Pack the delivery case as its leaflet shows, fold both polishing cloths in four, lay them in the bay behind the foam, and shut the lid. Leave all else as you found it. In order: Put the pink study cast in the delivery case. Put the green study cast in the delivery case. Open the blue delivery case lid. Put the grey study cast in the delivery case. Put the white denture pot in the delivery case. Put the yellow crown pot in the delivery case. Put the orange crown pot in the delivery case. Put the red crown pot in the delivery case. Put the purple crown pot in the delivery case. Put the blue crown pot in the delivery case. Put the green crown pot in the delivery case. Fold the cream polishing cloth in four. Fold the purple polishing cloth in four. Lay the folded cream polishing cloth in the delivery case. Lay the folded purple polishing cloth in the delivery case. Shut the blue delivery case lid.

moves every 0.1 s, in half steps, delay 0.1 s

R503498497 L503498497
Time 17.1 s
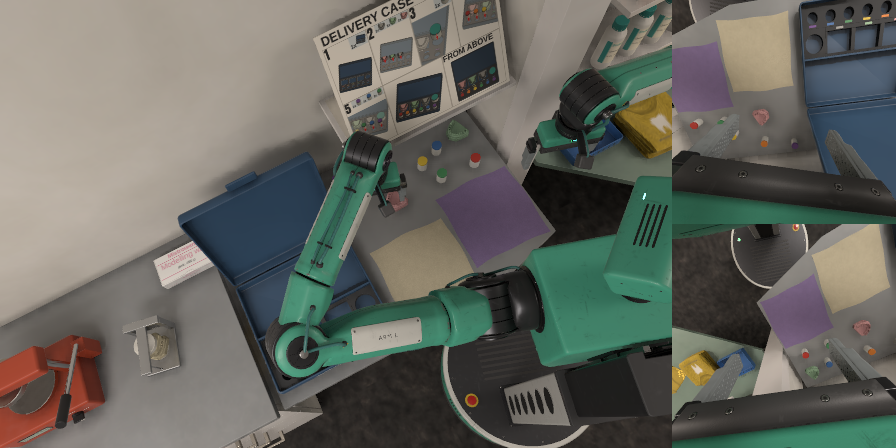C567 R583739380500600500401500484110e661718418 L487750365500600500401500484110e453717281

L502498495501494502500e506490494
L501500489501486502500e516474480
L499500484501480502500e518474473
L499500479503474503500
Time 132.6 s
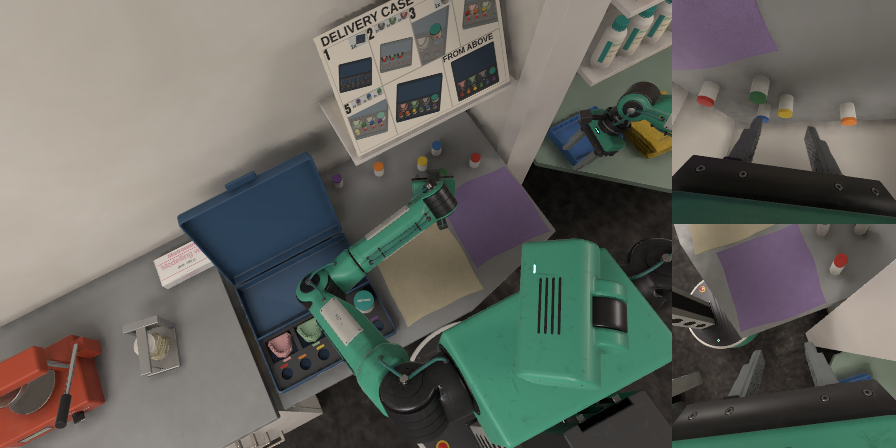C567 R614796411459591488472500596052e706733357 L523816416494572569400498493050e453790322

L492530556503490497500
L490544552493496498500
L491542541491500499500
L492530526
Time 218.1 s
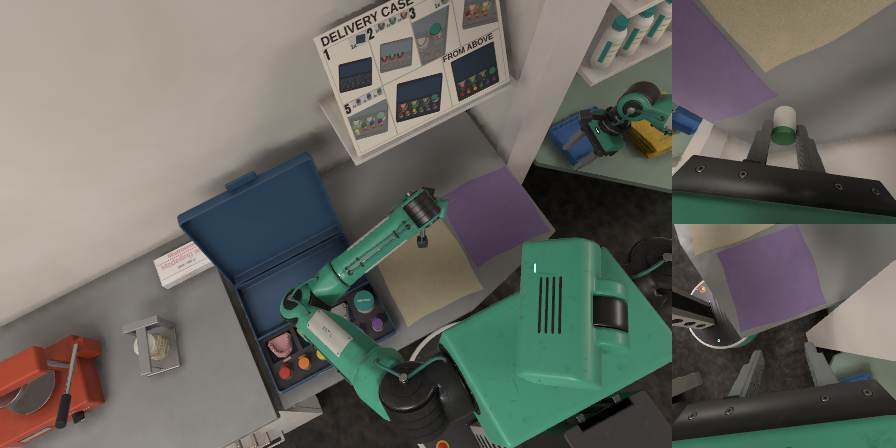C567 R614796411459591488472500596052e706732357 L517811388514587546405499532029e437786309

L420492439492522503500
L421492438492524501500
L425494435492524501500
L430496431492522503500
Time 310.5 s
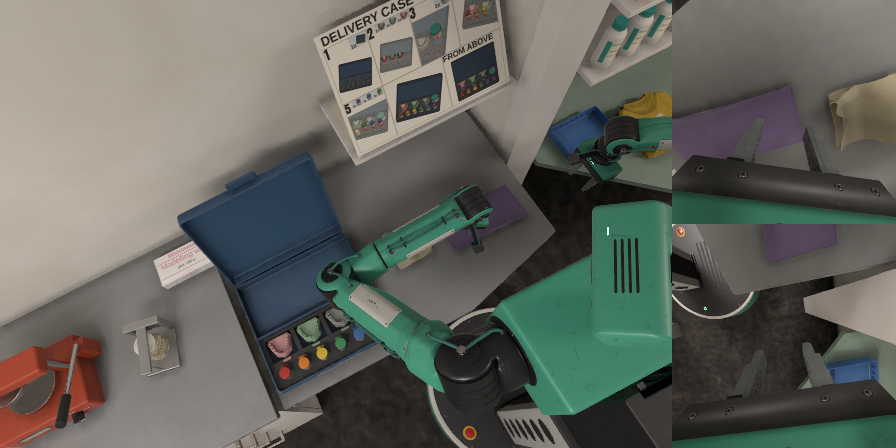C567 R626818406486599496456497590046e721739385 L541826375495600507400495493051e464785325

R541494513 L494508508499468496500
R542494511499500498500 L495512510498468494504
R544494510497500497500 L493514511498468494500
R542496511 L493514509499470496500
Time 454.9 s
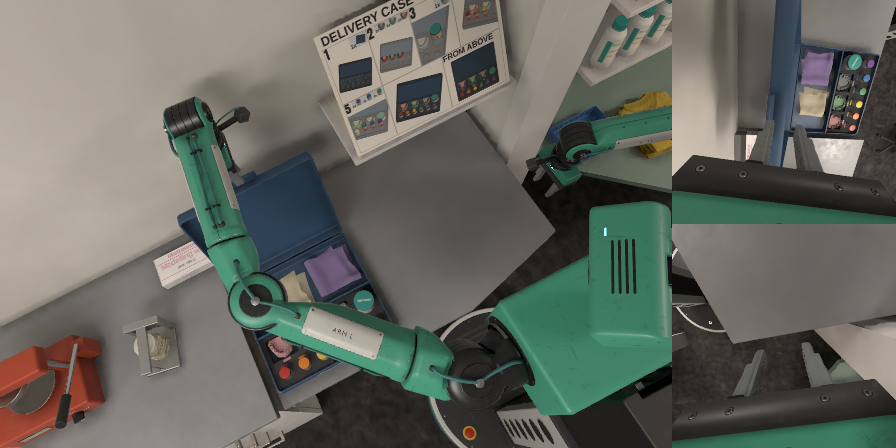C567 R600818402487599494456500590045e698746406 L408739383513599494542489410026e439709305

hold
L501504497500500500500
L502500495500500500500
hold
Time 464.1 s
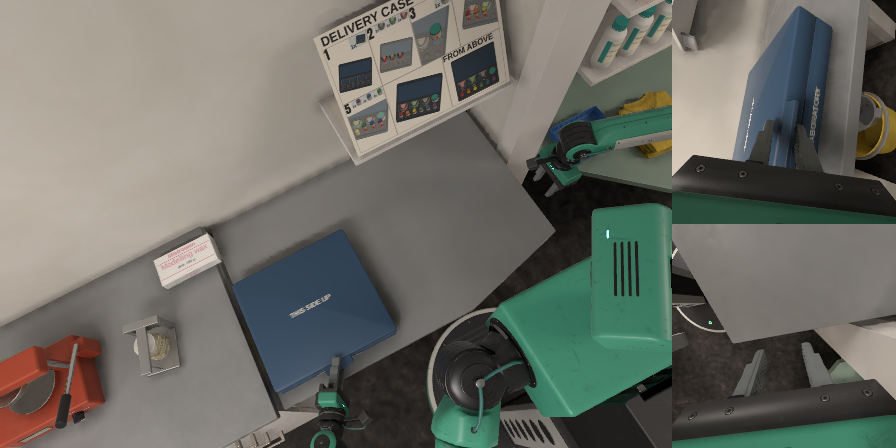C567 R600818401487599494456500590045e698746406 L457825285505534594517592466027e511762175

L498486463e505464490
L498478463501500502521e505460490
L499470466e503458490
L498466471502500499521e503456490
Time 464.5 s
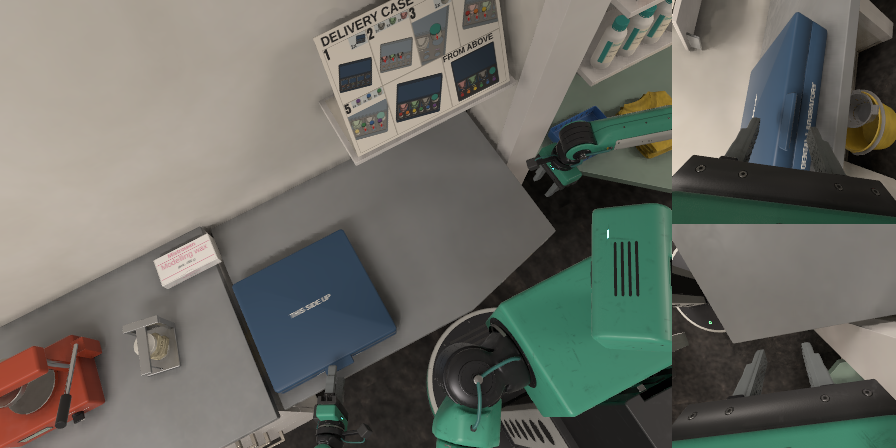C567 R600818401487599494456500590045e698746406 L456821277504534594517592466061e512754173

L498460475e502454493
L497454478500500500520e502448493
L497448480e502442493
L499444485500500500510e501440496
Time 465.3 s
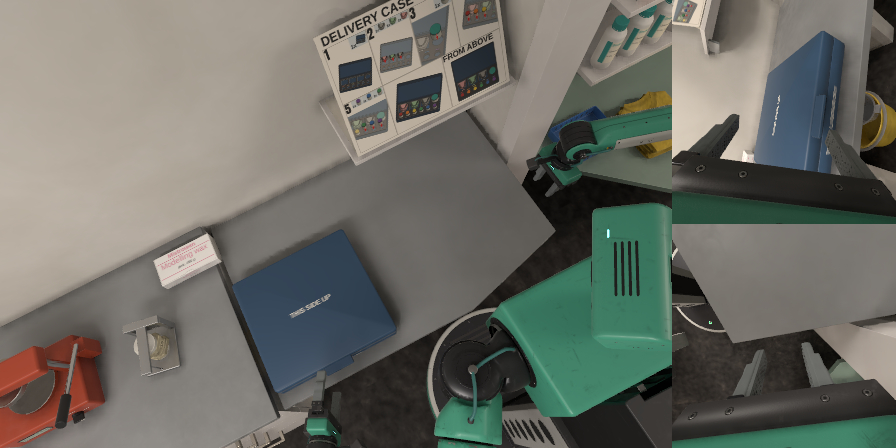C567 R600818402487599494456500590045e698746406 L455803271504534594517592465110e513732171

hold
hold
hold
hold
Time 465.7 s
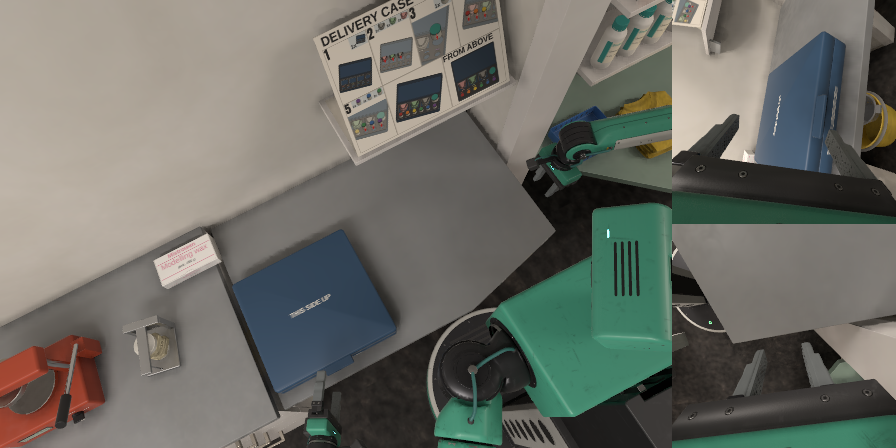C567 R600818401487599494456500590045e698746406 L455803271504534594517592466110e513733171

hold
hold
hold
hold
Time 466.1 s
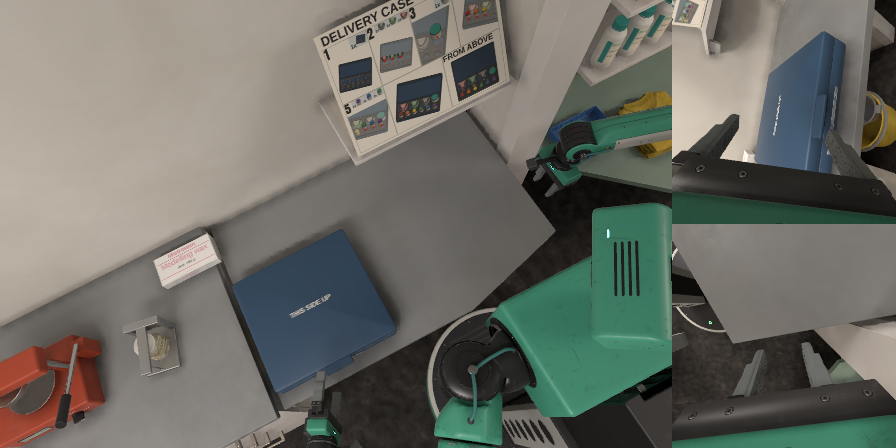C567 R600818401487599494456500590045e698746406 L455803271504534594517592466110e513733171

done
